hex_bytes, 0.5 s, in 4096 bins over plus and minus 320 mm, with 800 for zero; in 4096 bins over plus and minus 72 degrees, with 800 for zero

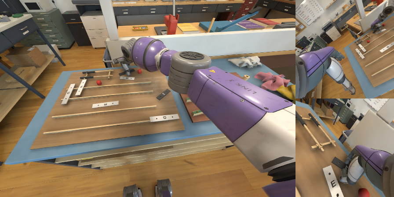R -139 406 528, 0 100 0, -51 0 86, 9, tips 18 29 106, 18 64 108, 7 43 67, -10 41 59. L -475 149 116, 0 100 0, 14 0 -99, 96, tips 15 12 123, 21 -106 124, 4 -106 125, -13 -107 122. Base. Head -8 52. Camera 411, 0 79 62, 100 0 0

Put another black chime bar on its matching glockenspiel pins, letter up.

8007FD7A9800800800FFF8008008008008008008008077E580080D7ED800800800800800800000800800800800800800800800800800800800800800800800800
